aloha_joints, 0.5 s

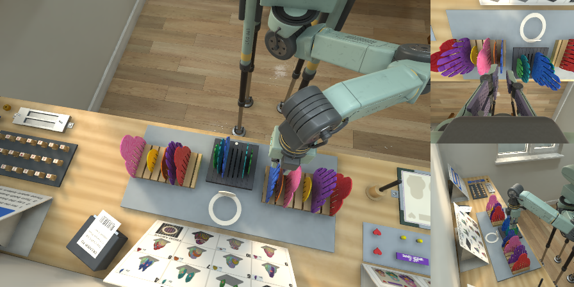R joints -60 110 65 103 64 108 128, 656 29 1046, 0 0 -100, 1 -100 0, 16. Torso joints 610. Camera 870 -55 1650, -36 -14 -92, -22 97 -6
[-1.050, 1.923, 1.138, 1.793, 1.113, 1.880, 2.237, 0.13, 0.610]

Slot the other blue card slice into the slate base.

[-1.058, 1.894, 1.161, 1.829, 1.140, 1.855, 2.229, 0.11, 0.610]
